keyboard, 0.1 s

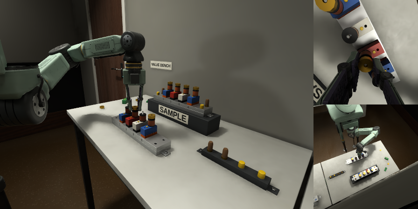R -88 208 610, 0 100 0, -98 0 -20, 24. Base. Camera 1175, 0 32 95, 100 -1 0

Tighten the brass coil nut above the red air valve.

> e12 x11
